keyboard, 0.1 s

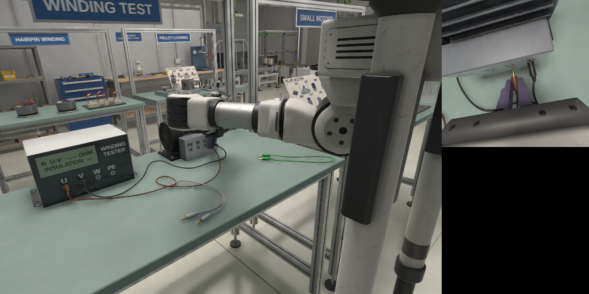R -64 383 1080, -26 91 33, 78 0 62, 12. Base. Camera 442, -2 34 94, 100 5 0

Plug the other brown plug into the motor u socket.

> a2 w3 x12
